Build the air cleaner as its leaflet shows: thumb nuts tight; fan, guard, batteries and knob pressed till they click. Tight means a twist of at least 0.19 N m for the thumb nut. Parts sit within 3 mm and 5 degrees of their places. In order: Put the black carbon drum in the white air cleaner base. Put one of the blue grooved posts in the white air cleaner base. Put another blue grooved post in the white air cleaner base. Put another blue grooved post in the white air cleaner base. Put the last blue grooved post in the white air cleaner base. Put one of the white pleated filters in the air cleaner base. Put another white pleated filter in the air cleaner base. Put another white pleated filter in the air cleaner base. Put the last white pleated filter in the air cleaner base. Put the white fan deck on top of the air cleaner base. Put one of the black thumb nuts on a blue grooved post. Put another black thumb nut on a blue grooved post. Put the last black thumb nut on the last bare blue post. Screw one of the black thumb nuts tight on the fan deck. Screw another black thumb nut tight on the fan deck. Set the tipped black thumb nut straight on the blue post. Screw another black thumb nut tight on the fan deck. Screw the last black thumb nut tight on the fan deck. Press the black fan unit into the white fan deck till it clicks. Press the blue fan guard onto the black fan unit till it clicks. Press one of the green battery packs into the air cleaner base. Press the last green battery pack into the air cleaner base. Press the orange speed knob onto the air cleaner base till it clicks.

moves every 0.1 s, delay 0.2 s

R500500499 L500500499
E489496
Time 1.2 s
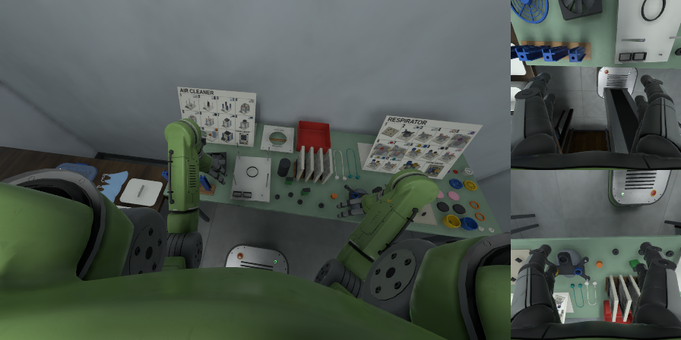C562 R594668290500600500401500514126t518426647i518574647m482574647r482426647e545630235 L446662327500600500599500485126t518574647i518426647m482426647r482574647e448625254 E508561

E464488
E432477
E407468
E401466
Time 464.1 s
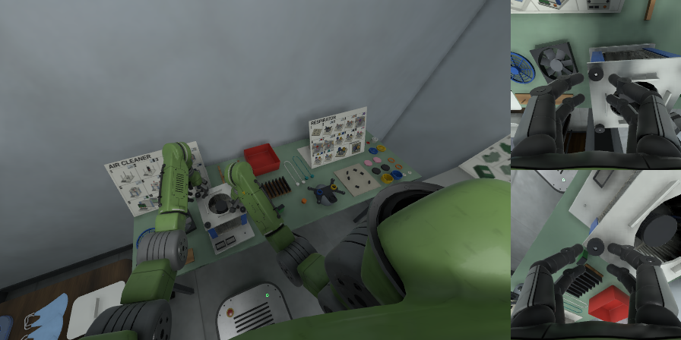C552 R484681338503600507408500540035t518474647i518525646m482525646r482475646e525639273 L430676348503600494594500535035t518526646i518475646m482475647r482525647e438623276 E479552

hold
hold
R507491501 L488497492500498500500t500506500i500494500m500494500r500506500
R516485504499500501500 L475494484501495501500t500511500i500489500m500488500r500512500
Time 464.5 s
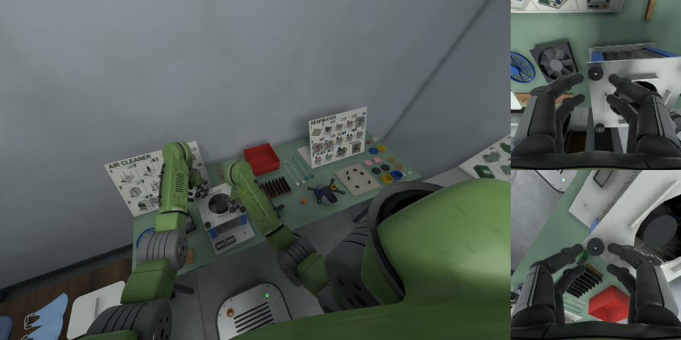C552 R484681338503600507408500540035t518474647i518525646m482525646r482475646e525639273 L430676348503600494594500535035t518526646i518475646m482475647r482525647e438623276 E479552

R529490508498500501500 L463492478502493501500t500515500i500484500m500484500r500516500
R541501511497500501500 L458492475503492501500t500517500i500482500m500482500r500518500
R548507513497501501500 L455497473503491501500t500517500i500482500m500482500r500518500
R549508515498500501500 L456506474502491502500t500517500i500482500m500482500r500518500
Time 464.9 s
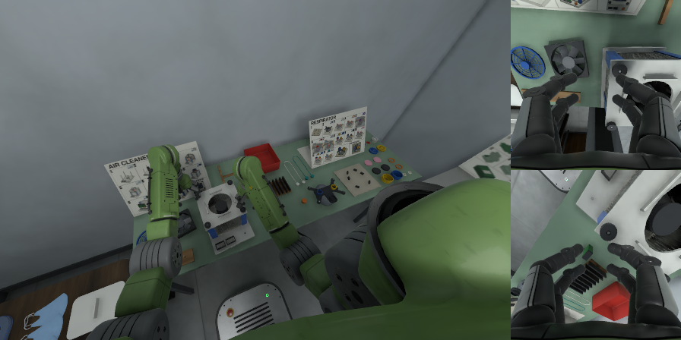C552 R495678342501600504408499539035t518474647i518525646m482525646r482475646e529637273 L417674341502600497590499543067t518542647i518459647m482459647r482541647e433625269 E479552

R546508514498500500500 L465523480501493502500t500517500i500482500m500482500r500518500
R539507512498500500500 L477539487501495501500t500517500i500482500m500482500r500518500
R524504507 L489549494t500515499i500484499m500485499r500515499
R509502502 L497551498t500509499r500509499
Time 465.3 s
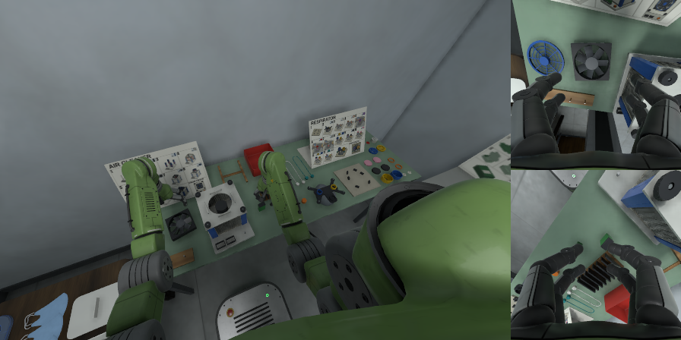C552 R513682348499600501408499540035t518474647i518525646m482525646r482475646e533638275 L402682333501600500585499552113t518565647i518435647m482435647r482565647e429631262 E479552

R501500499 L501549499t500504500i500496500
L501544498
L501534499
L501524499
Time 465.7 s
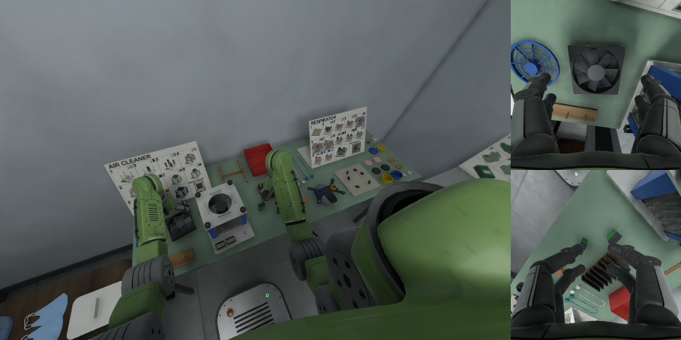C552 R516682348500600500408500540035t518474647i518525646m482525646r482475646e533638274 L401704332501600499585500553126t518574646i518425646m482427646r482574646e429635261 E479552

L501513500
L502506499
L501501500
hold
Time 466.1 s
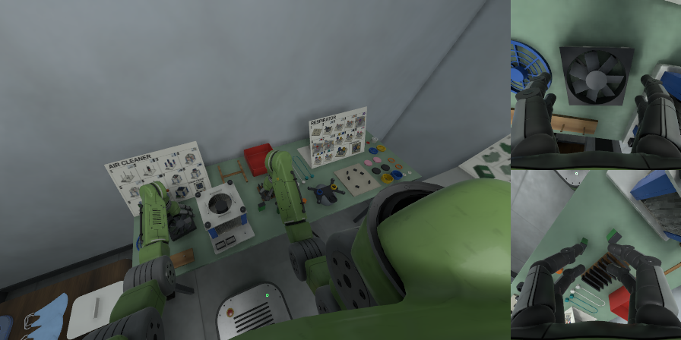C552 R516682348500600500408500540035t518474647i518525646m482525646r482475646e533638274 L401709333501600500585499553126t518574647i518426647m482426646r482574646e429636261 E479552

hold
hold
L501509498
L501518498
L501521497
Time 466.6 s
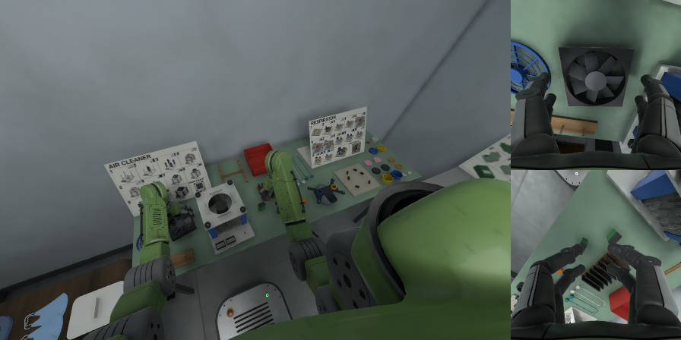C552 R516682348500600500408500540035t518474647i518525646m482525646r482475646e533638275 L401712333501600500585499553126t518574647i518426647m482426646r482574646e429637261 E479552

L500516499
L501509498
L501502499
hold
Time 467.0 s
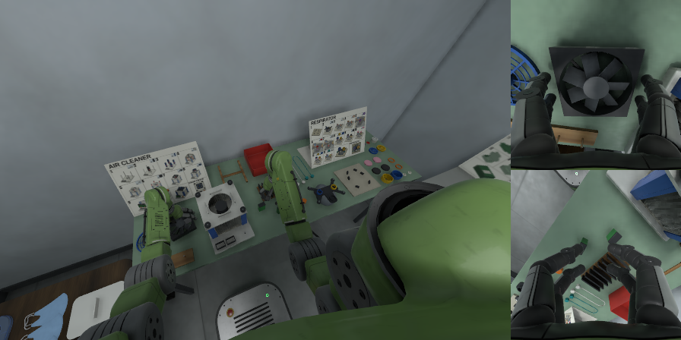C552 R516682348500600500408500540035t518474647i518525646m482525646r482475646e533638274 L401718332501600500585499553126t518574647i518426647m482426646r482574646e429637262 E479552

L500499499
Lt500497500i500503500m500504500r500497500
Lt500491500i500509500m500509500r500491500
Lt500488500i500512500m500512500r500488500
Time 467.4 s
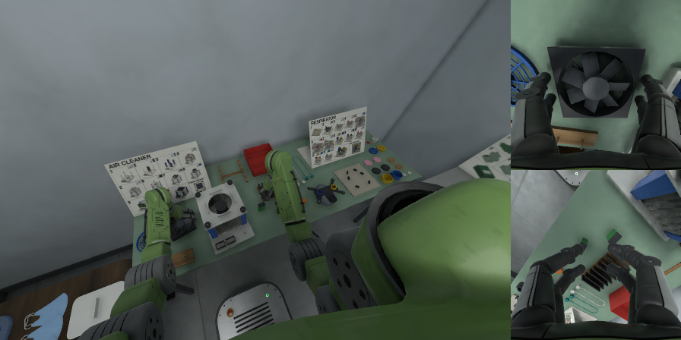C552 R516682348500600501408500540035t518474647i518525646m482525646r482475646e533638275 L401718332501600500585499553126t518573647i518427647m482428646r482573647e429637262 E479552

Lt500490500i500511500m500512500r500488500
Lt500495501i500508502m500510502r500491502
Lt500483504i500531504m500532504r500469504
Lt500467504i500552500m500553499r500448500
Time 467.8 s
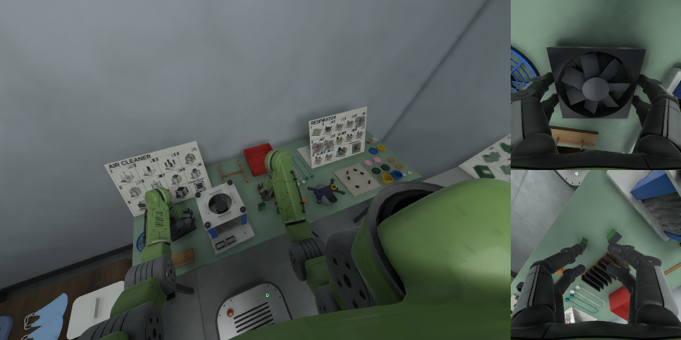C552 R516682348500600500408500540035t518474647i518525646m482525646r482475646e533638274 L401718332501600500585499553115t518566646i518434646m482435646r482566646e429637262 E479552

Lt500461502i500558496m500559495r500440496
hold
Lr500440495
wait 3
L500498499
L500495499
L501488499
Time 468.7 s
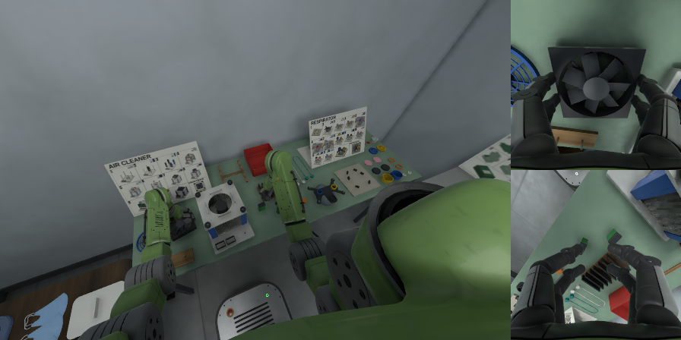C552 R516682348500600500408500540035t518474647i518525646m482525646r482475646e533638274 L401718332501600501585499553113t518565648i518436647m482436647r482565647e429637262 E479552

L501480499
L500477499
L500478499
L500486499
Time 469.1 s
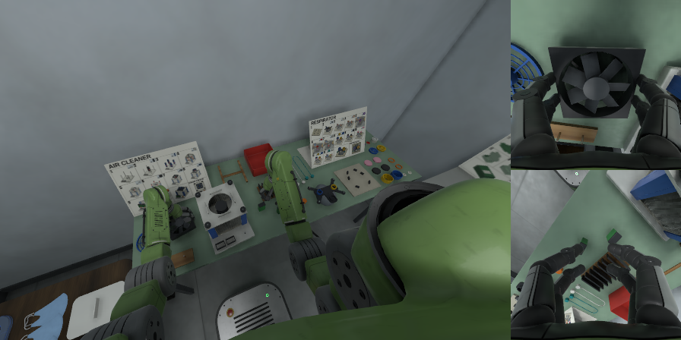C552 R516682348500600500408500540035t518474647i518525646m482525646r482475646e533638274 L402712332501600501585499553113t518565648i518436647m482436647r482565647e430637260 E479552

hold
hold
hold
L501498499
